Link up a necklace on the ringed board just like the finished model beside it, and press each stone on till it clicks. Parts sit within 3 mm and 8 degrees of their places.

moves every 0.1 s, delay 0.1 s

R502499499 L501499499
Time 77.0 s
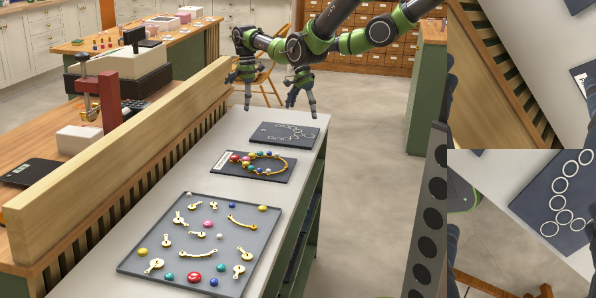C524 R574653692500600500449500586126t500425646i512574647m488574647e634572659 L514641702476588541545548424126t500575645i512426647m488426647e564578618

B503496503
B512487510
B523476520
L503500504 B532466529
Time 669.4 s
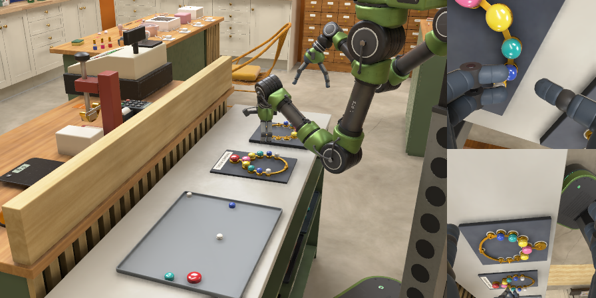C524 R597652779492597475595500468126t500425646i512574647m488574647e658630716 L536677667500600498492502600023t500521630i512480631m488480631e594659598

L476500436500485500500
L476499436500485500500
L476498436499485500500
L477498436499485500500
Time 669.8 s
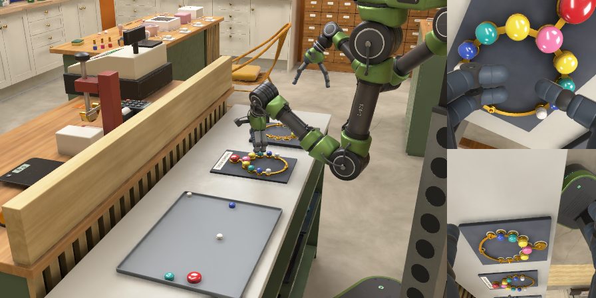C524 R597652778492597475595500468126t500425646i512574647m488574647e658630716 L528677645501600499475502597023t500521630i512480631m488480631e599660591

L476497436499485501500
L476499435499485501500
L476499435499484501500
L475501436499484500500
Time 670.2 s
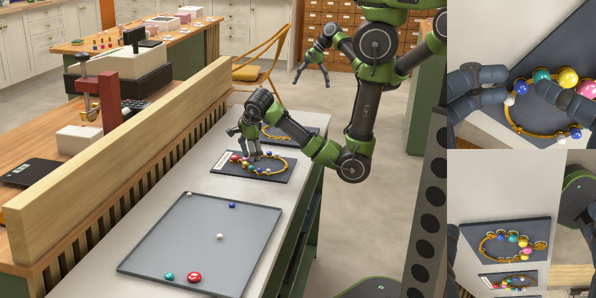C524 R597652778492597475595500468126t500425646i512574647m488574647e658630716 L519676620501600499455501589023t500521630i512480631m488480631e601660588

L475502437499483500500
L474502437499483500500
L474501436499483500500
L474501437499482500500
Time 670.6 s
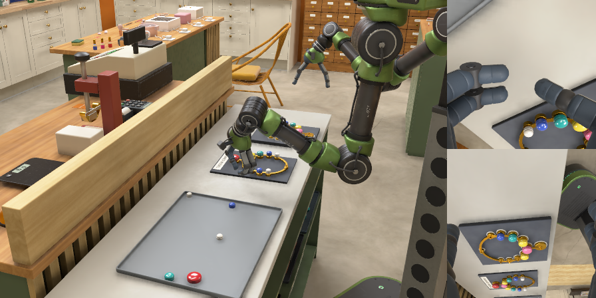C524 R597652778492597475595500468126t500425646i512574647m488574647e658630716 L511677601501600499440502580023t500521630i512480631m488480631e598660587

L474500437499482500500
L475501438499482500500
L475501437499482501500
L475502436499482501500
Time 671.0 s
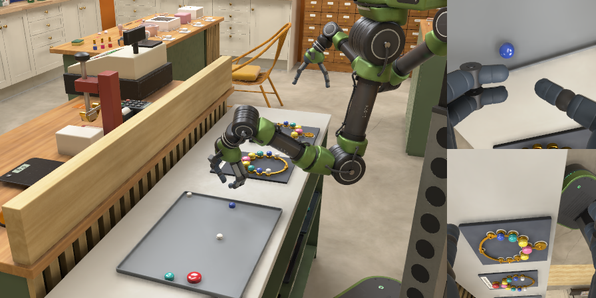C524 R597652778492597475595500468126t500425646i512574647m488574647e658630716 L502677580502600499424502565023t500521630i512480631m488480631e591659584

L474502435499482501500
L474501436499482500500
L475500436499482500500
L475500437499482500500
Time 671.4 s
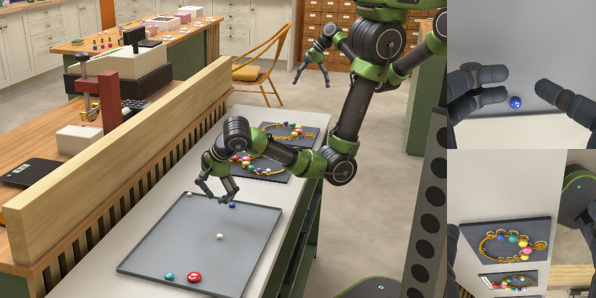C524 R597652778492597475595500468126t500425646i512574647m488574647e658630716 L493678558502600499412502547023t500521630i512480631m488480631e582656578

L476500437499483500500
L476502437499484501500
L476504436500485501500
L475506436500486501500
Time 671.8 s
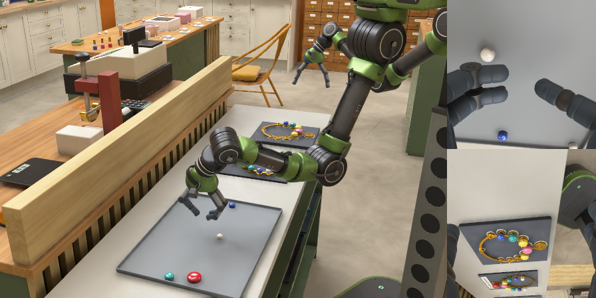C524 R597652778492597475595500468126t500425646i512574647m488574647e658630716 L485679536503600500404502529023t500521630i512480631m488480631e572652569

L475507436499488501500
L474508436499490501500
L474508437499492500500
L475508440499494500500
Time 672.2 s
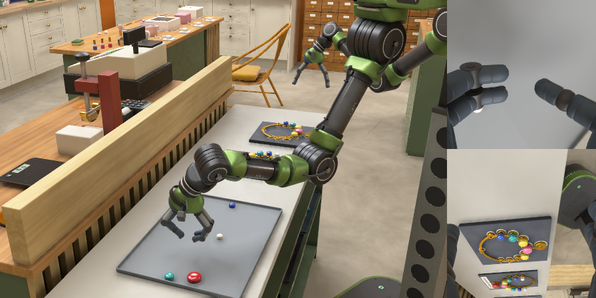C524 R597652778492597475595500468126t500425646i512574647m488574647e658630716 L475683511503600501401503515023t500521630i512480631m488480631e562644557

L477508446499495501500
L482507454499496501500
L487505463499497501500
L492503476
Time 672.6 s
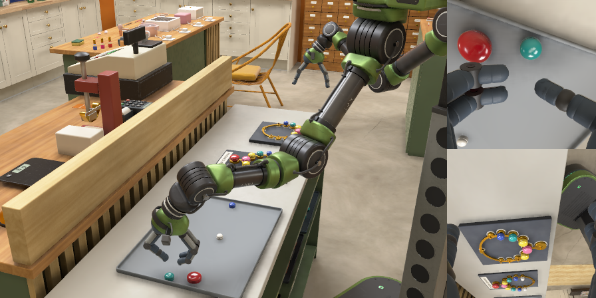C524 R597652778492597475595500468126t500425646i512574647m488574647e658630716 L469685496503600501401503511023t500521630i512480631m488480631e553633546

L495501487499499501500
L498500494
hold
hold
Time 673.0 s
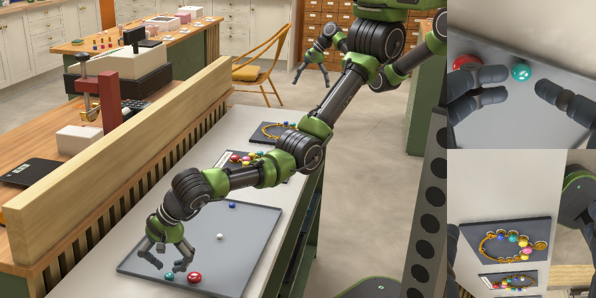C524 R597652778492597475595500468126t500425646i512574647m488574647e658630716 L467686492502600500400502510023t500521630i512480631m488480631e552630544

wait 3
L502499501
L503499502
hold
hold
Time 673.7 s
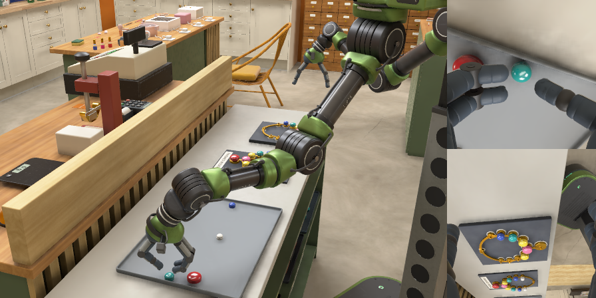C524 R597652778492597475595500468126t500425646i512574647m488574647e658630716 L468686493502600500400502510023t500521630i512480631m488480631e552631545

hold
hold
L501499500500498500500
L500499501500495500500
L500501502500493500500
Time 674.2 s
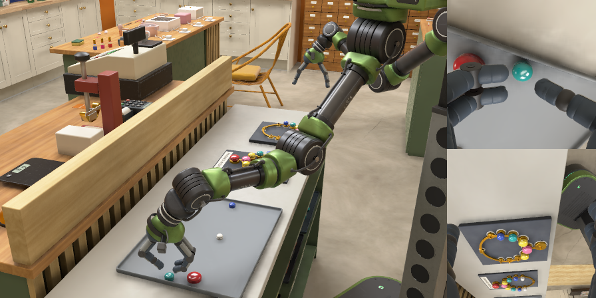C524 R597652778492597475595500468126t500425646i512574647m488574647e658630716 L468686493502600500400502506023t500521630i512480631m488480631e552631545

L500504501
L501506500
L501506500
L501505500
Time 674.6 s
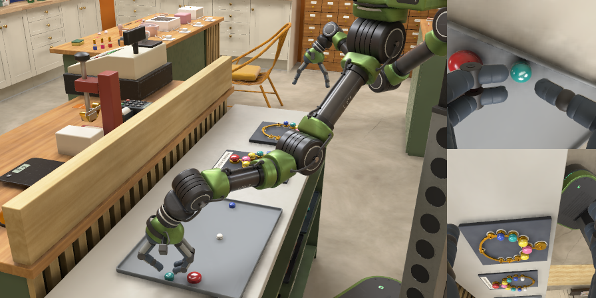C524 R597652778492597475595500468126t500425646i512574647m488574647e658630716 L467688493503600500400503503023t500521630i512480631m488480631e552631545

L501505501
L502506501
L502506501
L502506500
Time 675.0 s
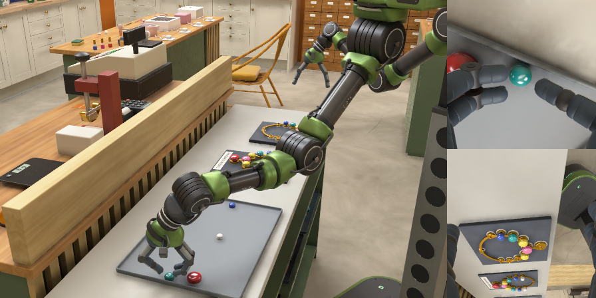C524 R597652778492597475595500468126t500425646i512574647m488574647e658630716 L467691494503600500400503503023t500521630i512480631m488480631e552632546

L502506500
L501506500
L501505500
L501504500
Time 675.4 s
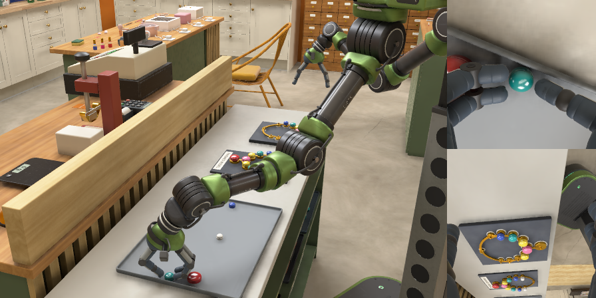C524 R597652778492597475595500468126t500425646i512574647m488574647e658630716 L467693494503600500400503503023t500521630i512480631m488480631e552632546

L501503500
hold
L501501499
hold
